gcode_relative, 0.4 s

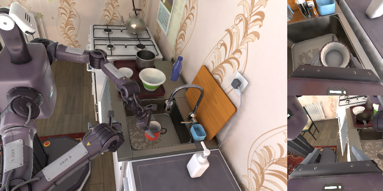R 371 -193 979, -16 82 -54, 99 13 -10, 110. L 647 -181 868, 59 -26 -77, -40 -91 0, 82. Camera 359 -746 1707, 23 69 -69, 97 -21 13

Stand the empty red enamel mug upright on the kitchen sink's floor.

T1 G91 G1 X0.4 Y-0.1 Z-36.8
T2 G91 G1 X0.3 Y-0.4 Z-36.2 A0.0 B0.0 C0.0 S72.6
